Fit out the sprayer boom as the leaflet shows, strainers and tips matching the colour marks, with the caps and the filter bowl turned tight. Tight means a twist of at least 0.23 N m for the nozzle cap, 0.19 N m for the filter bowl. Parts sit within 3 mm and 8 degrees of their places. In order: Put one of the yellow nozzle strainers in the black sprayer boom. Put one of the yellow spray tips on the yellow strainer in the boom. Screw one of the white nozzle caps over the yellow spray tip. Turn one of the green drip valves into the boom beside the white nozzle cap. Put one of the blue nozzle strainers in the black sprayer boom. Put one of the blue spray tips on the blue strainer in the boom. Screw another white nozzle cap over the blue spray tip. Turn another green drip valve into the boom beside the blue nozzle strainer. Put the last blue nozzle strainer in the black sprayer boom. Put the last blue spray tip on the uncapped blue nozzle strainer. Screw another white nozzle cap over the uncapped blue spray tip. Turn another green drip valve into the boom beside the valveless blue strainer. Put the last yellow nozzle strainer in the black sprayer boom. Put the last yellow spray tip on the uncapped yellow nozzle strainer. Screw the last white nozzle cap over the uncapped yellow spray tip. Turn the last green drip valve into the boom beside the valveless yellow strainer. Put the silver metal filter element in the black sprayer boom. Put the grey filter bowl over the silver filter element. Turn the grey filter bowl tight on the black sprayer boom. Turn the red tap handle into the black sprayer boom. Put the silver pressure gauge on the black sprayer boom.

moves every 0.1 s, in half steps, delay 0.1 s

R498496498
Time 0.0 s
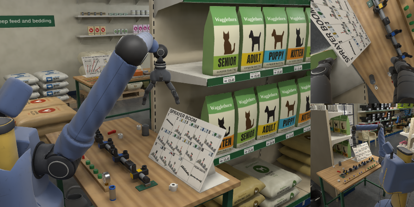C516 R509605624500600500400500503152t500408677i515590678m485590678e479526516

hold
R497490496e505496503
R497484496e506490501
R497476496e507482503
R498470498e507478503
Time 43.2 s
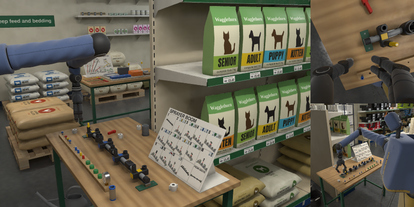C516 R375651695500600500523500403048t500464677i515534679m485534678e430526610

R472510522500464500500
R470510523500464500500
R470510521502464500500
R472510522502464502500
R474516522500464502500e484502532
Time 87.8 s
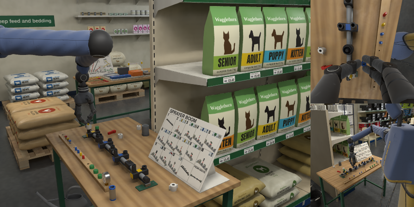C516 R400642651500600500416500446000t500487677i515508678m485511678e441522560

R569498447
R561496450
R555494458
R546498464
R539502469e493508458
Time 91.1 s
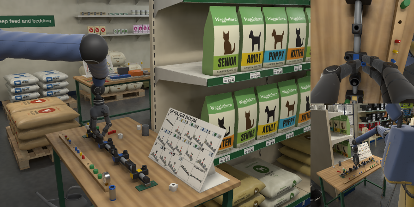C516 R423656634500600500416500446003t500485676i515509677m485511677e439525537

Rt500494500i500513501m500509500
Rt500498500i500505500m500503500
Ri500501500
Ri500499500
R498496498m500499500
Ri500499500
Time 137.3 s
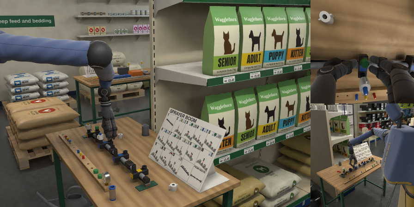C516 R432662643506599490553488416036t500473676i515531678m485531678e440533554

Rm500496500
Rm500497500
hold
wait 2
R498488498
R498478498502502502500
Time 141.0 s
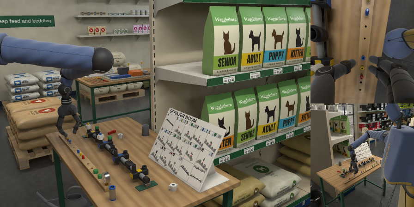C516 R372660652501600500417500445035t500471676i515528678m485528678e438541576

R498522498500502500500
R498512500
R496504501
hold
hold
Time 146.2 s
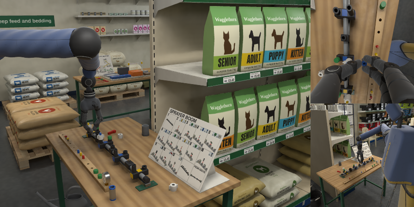C516 R416641618500600500416500446000t500488676i515512678m485510678e435518521

R570496444e479482439
R570494444
R568498445
R564500446e483486457
R560496453
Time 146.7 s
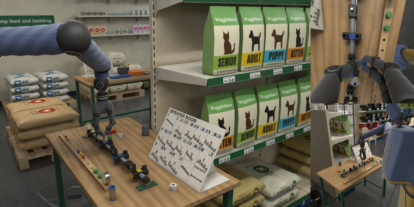C516 R435642603500600500416500446000t500488676i515512678m485510678e430513506

R555496458
R545500460
R536500468
R524508479
R512516487
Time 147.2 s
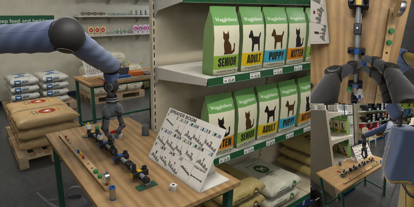C516 R448642593500600500416500446000t500488676i515512678m485510678e426510498

R505516493
R499512496
hold
R496498501
hold
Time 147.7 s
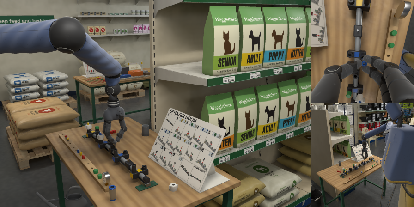C516 R450646592500600500416500446000t500488676i515512678m485510678e427509498

hold
R498498500
R498502500498500502500
R498504500495500505500
R498508502493500506500
R498510500495500503500
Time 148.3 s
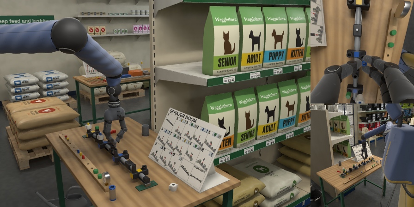C516 R450647593498600498416497446000t500488676i515512678m485510678e428510501

R498512500496500501500e508516519
R498514498496500501500
R498514498
R498514498
R498514498
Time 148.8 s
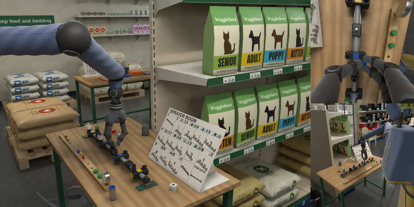C516 R450652593496600494416494446000t500488676i515512678m485510678e430513505

R496514499
R496512499
R498510498
R498506498
hold
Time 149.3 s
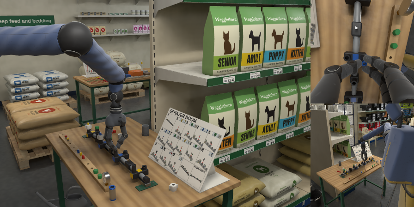C516 R450656593496600494416494446000t500488676i515512678m485510678e430513507

R498498498502500500500
hold
hold
Rt500503499
Rt500500499i500500499m500500499
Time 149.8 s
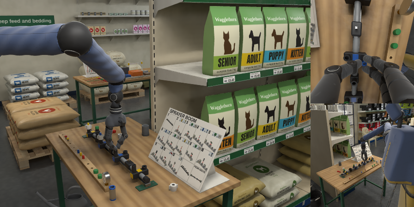C516 R450656593496600495416494446000t500488676i515512678m485510678e430513507

Rt500493500i500506500m500507500
Rt500490500i500509500m500511500
Rt500490500i500510500m500512500
Rt500494500i500508500m500509500
Ri500503500m500503500
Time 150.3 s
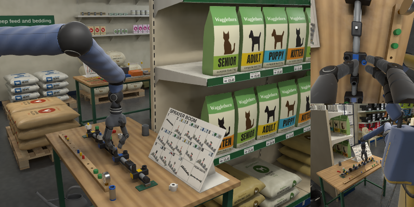C516 R450656593496600495416494446020t500478676i515520678m485520678e430513507

hold
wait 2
R498490498
R498480498502500498500
R496466499505500497500
R490458500507500494500
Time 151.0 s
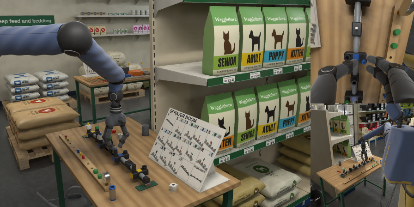C516 R450654593497600495416495446023t500477676i515522678m485522678e430513506

R471462510505500495500
R448476523504500497500
R429494533e506512509
R418504540
R411510541
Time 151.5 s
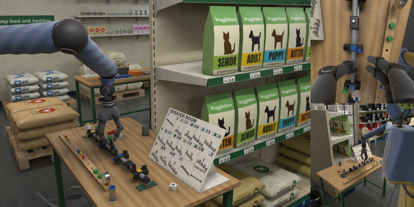C516 R441648597500600499416500446023t500477676i515522678m485522678e428511502

R410512537
R410510537
R410508539
R412510539
R412510539
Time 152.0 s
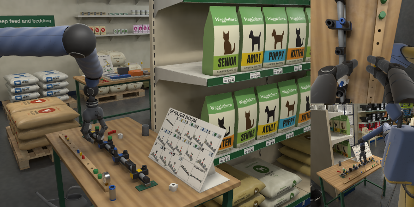C516 R417651608501600499416500446023t500477676i515522678m485522678e433516514

R416510538
R419512535
R430518529
R442524524
R461532516
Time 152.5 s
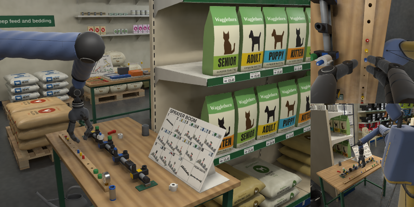C516 R397655618500600499416500446023t500477676i515522678m485522678e438523530

R477538509
R490536502
R496528499502500500500
R496518499
R496510499
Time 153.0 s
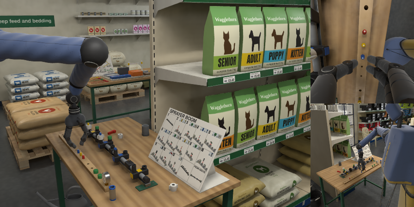C516 R391665621500600499416500446023t500477676i515522678m485522678e439528538

R498504498
hold
hold
hold
R498502500
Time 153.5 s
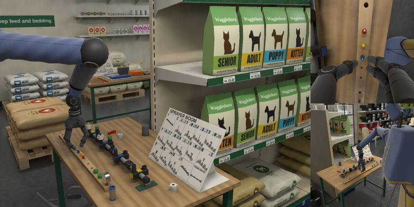C516 R391667621500600500416500446023t500477676i515522678m485522678e439529539

R498508500
R498518500
R500522500
R498520498
R496512499
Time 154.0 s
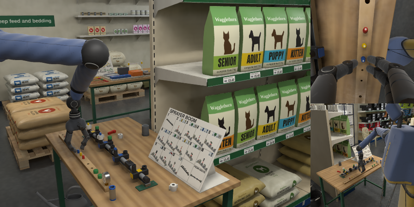C516 R391671621500600500416500446023t500477676i515522678m485522678e439530540

R496504499
hold
hold
Rt500503500i500497500m500496500
Rt500504500i500496500m500495500
Ri500496500
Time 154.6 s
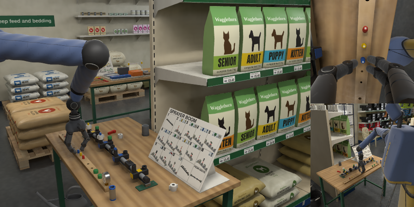C516 R391673621500600500416500446022t500477676i515522678m485521678e439531541

Rt500504500i500496500m500495500
Rt500504500i500496500m500495500
Rt500504500i500496500m500495500
Rt500504500i500496500m500495500
Rt500504500i500496500m500495500
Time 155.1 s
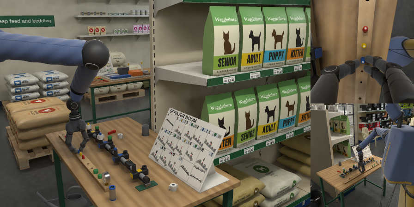C516 R391673621500600500416500446009t500484676i515516678m485514678e439531541

Rt500504500i500496500m500495500
Rt500500499i500499500m500499500
Rt500502499i500497499m500499499
hold
Rt500503499m500499499
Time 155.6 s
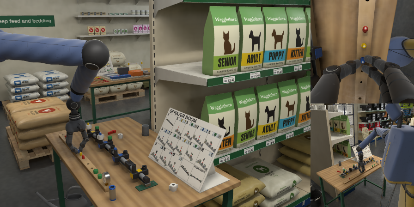C516 R391673621500600500416500446003t500486676i515514678m485509678e439531541

hold
hold
R498492498
R498484500
R498472500
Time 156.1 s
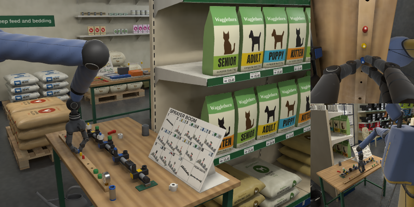C516 R391672621500600500416500446002t500486676i515514678m485508677e439531541

R498464498
R495454497
R497444496
R500432500
R505424497
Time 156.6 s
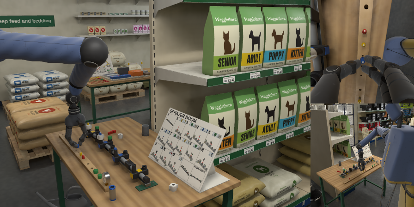C516 R391662621500600500416500446002t500486676i515514678m485508677e439527537

R520424490
R535432480
R553452471i500496498e484474432
R564472464m500499500
R571486461e480482433
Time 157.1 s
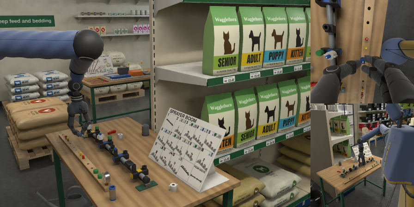C516 R399645617500600500416500446002t500486676i515514678m485508677e436520524

R574492464t500503499
R574498462
R574496462e484482450
R574498462
R580502461
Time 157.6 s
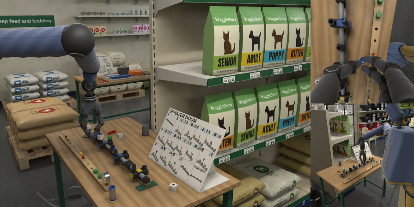C516 R420643607500600500416500446001t500487676i515514678m485507677e431514507

R575504458
R568496463e485492468
R562496467
R555496470
R548498474
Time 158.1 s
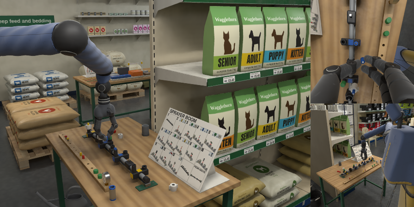C516 R438644598500600500416500446001t500487676i515514678m485507677e428512501

R538504478
R526512486
R515518493
R503516495
R498510498
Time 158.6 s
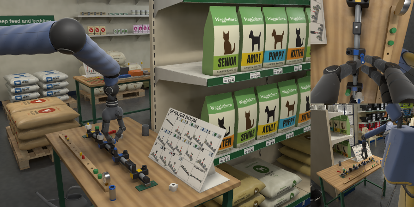C516 R448647593500600500416500446001t500487676i515514678m485507677e427510499

hold
R498498498
Re502508500
hold
hold
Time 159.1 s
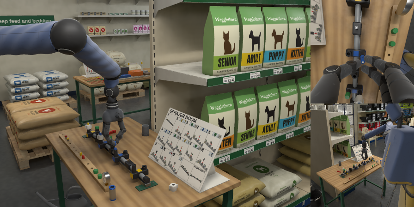C516 R448648593500600500416500446001t500487676i515514678m485507677e427511499

hold
R498498498
R496502499
R496504499
R496506499
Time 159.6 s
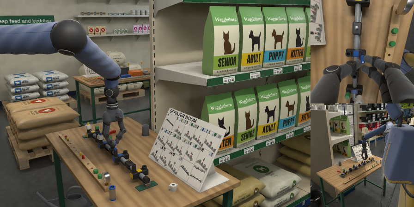C516 R448649593500600500416500446001t500487676i515514678m485507677e427511500

R496508499
R498508498
R498508498
R498506498
R498506498
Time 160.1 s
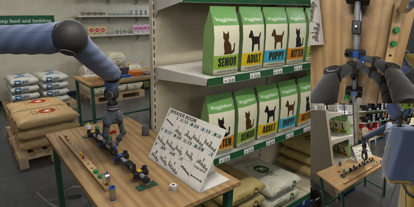C516 R448652593500600500416500446001t500487676i515514678m485507677e428512501

R498504498
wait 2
Rt500501500i500497499
Ri500499500
Rt500499500i500501500m500501500
Rt500498500i500502500m500503500
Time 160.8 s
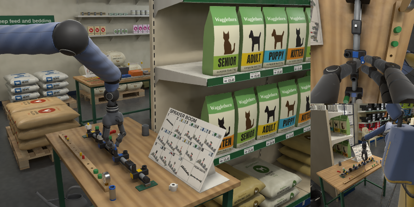C516 R448653593500600500416500446002t500486676i515513678m485507677e428512502

Rt500496500i500504500m500504500
Rt500496500i500505500m500505500
Rt500488500i500512500m500516501
Ri500509500m500515501
hold
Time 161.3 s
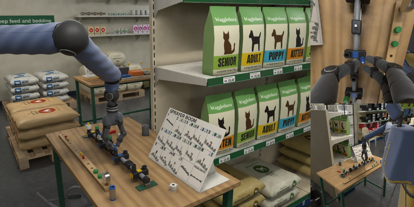C516 R448654593500600500416500446014t500480676i515520678m485514677e428512502

hold
Ri500501500m500502500
hold
Rm500501500
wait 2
R498490498t500494500i500506500m500506500
R498480498
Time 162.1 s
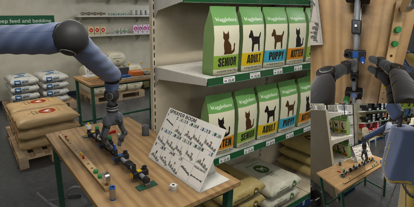C516 R448653593500600500416500446032t500472676i515526678m485527678e428512502

R498466498500498500500
R496458503500496500500
R496456519500492500500
R494462542500490500500
R495480566500488500500e523524550
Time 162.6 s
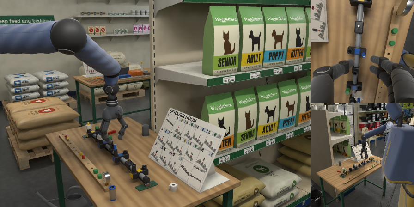C516 R447644597500600500419500441043t500467676i515532678m485532678e428511501

R495496585500488500500
R493504593500486500500
R492504589500486500500
R492502588500486500500
R492500588500486498500
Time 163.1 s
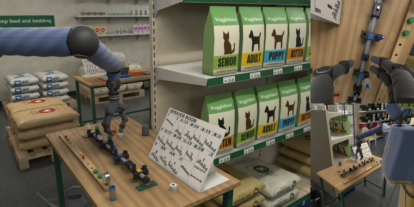C516 R447645621500600500427500432043t500467676i515532678m485532678e435518521

R492502588500486498500
R492504589500486500500
R493504591500486500500
R492504589500486498500
R492502588502486498500
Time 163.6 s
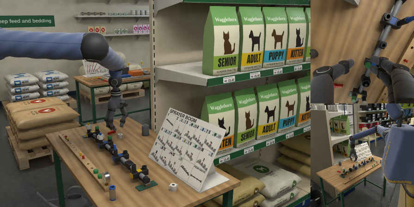C516 R446646643499600499435499424043t500467676i515532678m485532678e439523539

R492502588502486500500
R494504587502488500500
R494504587500488498500e500516590
R492504589500486498500
R493500593502484498500
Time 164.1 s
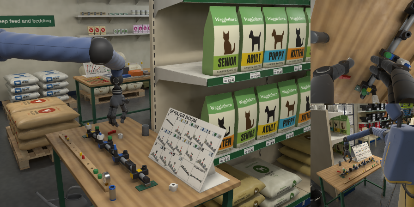C516 R445649665500600499445499417043t500467676i515532678m485532678e440529561

R491514584502486498500
R493536563502490498500
R494548540502494500500
R497554515500496500500
R498552500
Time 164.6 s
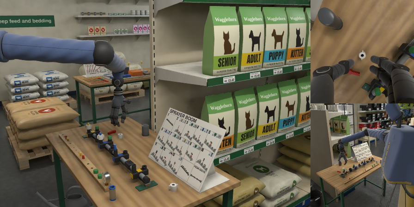C516 R444657684499600499454499411043t500467676i515532678m485532678e438534581

R498544498502498498500
R498536498
R497528496
R497518496
R498510498
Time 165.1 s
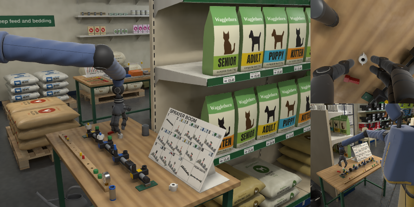C516 R444669684500600500455500411043t500467676i515532678m485532678e437539584

hold
hold
hold
R498502498
R498506498
R498512498
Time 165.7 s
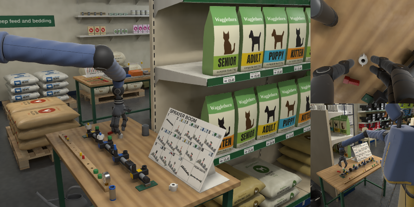C516 R444670684500600500455500411043t500467676i515532678m485532678e437540584

R498518498
R498520498
R498518498
R498512498
R498508498
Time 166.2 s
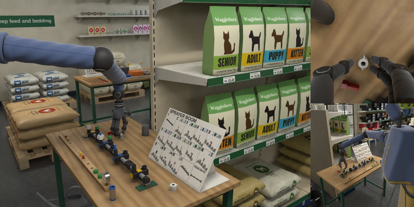C516 R444675684500600500455500411043t500467676i515532678m485532678e437542586

hold
hold
hold
Rt500504500i500495500m500495500
hold
Rt500504500m500495500
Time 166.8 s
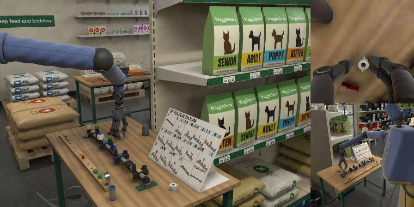C516 R444677684500600500455500411042t500467676i515531678m485531678e436542586

Rt500504500i500495500m500495500
Rt500504500i500495500m500495500
Rt500504500m500495500
Rt500504500i500495500m500495500
Rt500504500i500495500m500495500
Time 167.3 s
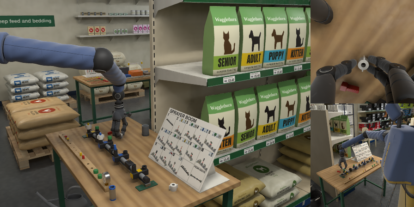C516 R444677684500600500455500411027t500474676i515524678m485523678e436542586

Rt500504500m500495500
Rt500499500i500495500m500499500
Rt500502499i500498499m500498499
R498498498t500507498i500495498m500495498
Rt500511496i500494497m500493497
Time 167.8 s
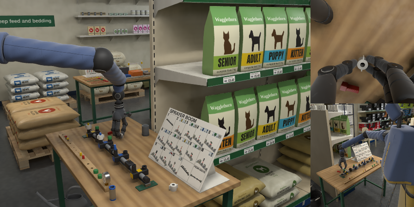C516 R444677684500600500455500411022t500475677i515519678m485520678e436542586

Rt500508497i500496498m500495498
Ri500495498m500494498
R498492498t500508498
R498486498i500494498
R498474498
